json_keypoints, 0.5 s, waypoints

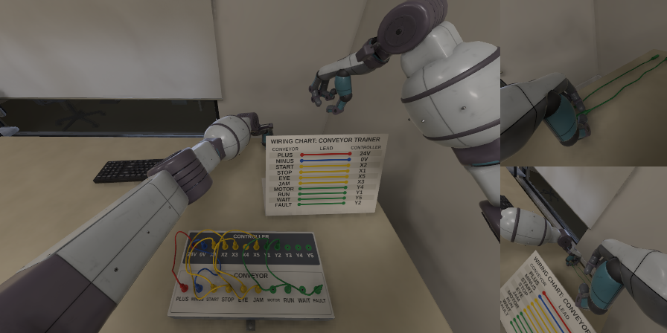R 751 -228 354, 0 0 -100, 89 45 1, 12, tips 24 35 133, 26 81 135, 9 54 93. L 1007 -112 -1, -10 -33 -94, -96 27 1, 0, tips 24 -42 133, 27 -69 136, 9 -55 93. Base. Head 0 45. Camera 224 0 629, 71 0 -71, 0 -100 0
{"right": {"points": [750.1, -228.9, 473.6, 736.3, -235.6, 353.5, 765.1, -221.1, 353.7], "thumb": [24.0, 35.1, 133.1], "index": [26.0, 81.1, 135.1], "middle": [8.6, 54.3, 92.7]}, "left": {"points": [1019.5, -72.5, 111.6, 997.5, -109.4, -0.8, 1016.7, -114.9, -1.0], "thumb": [24.3, -41.8, 133.1], "index": [27.3, -69.5, 136.0], "middle": [8.8, -54.8, 92.6]}, "base": [0.0, 0.0, 0.000], "head": [-0.001, 0.787]}

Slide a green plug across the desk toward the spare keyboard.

{"right": {"points": [750.5, -228.8, 473.6, 736.7, -235.5, 353.5, 765.5, -221.0, 353.7], "thumb": [24.1, 34.4, 132.9], "index": [26.8, 81.5, 135.3], "middle": [8.6, 54.3, 92.8]}, "left": {"points": [1019.7, -72.4, 110.6, 997.6, -109.3, -1.9, 1016.9, -114.8, -2.1], "thumb": [24.3, -47.3, 131.3], "index": [28.0, -64.5, 133.7], "middle": [8.8, -54.2, 87.6]}, "base": [-0.2, 0.0, 0.000]}
